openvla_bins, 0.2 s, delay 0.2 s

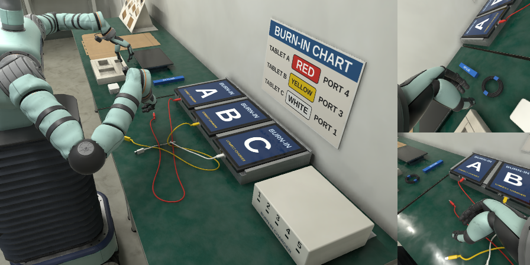R -215 -88 1168, -57 45 69, 77 0 64, 24, tips 13 21 105, 17 57 105, 4 57 105. L -346 -341 1505, 0 82 57, -98 11 -16, 20, tips 13 -23 104, 18 -55 105, 3 -56 105. Base. Camera 720, 0 -82 -58

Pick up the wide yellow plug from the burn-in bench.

121 140 126 128 123 99 74 128 128 128 128 128 128 128 128 128 128 128 128 128 128 128 65 128 128 128 128 128 128 128 128 128 128 128 128
